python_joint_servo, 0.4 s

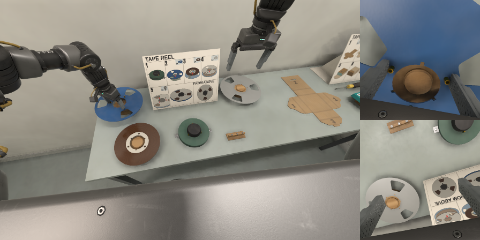R joints 126 36 -114 100 -83 28 150, 523 -297 343, 0 0 -100, 0 100 0, 110. L joints 95 28 -121 74 -64 12 107, 609 304 87, 0 0 -100, 51 86 0, 90. Torso joints 785. Base. Head -6 58. Camera 119 -7 646, 53 -6 -85, -11 -99 0
right.servo_j([2.198, 0.621, -1.997, 1.740, -1.454, 0.486, 2.610])
right.gripper.move(0.110)
left.servo_j([1.663, 0.481, -2.112, 1.285, -1.110, 0.214, 1.869])
left.gripper.move(0.090)
torso.move(0.785)
base.move(0.000, 0.000, 0.000)
head.move(-0.107, 1.012)

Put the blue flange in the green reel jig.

right.servo_j([2.206, 0.620, -1.996, 1.736, -1.460, 0.493, 2.605])
left.servo_j([1.692, 0.513, -2.125, 1.389, -1.094, 0.185, 1.922])
left.gripper.move(0.080)
torso.move(0.781)
